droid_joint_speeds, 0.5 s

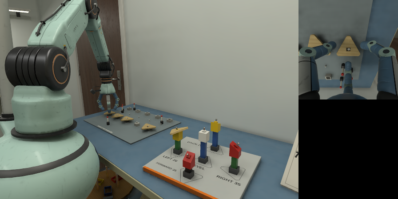R joints -41 45 93 -4 39 -15, 404 362 47, -1 0 -100, 50 87 -1, 62, tips 0 -39 146, 34 20 147, -34 20 147. Torso joints 322. Base. Camera -153 -591 348, 66 72 -23, 73 -68 -4

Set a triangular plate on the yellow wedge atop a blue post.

[0.01, 0.06, -0.02, 0.00, -0.04, 0.00, 0.56, 0.000, 0.000, 0.000, 0.000, 0.000, 0.000, 0.000, 0.000, 0.000, 0.000, 0.000, 0.000, 0.000]
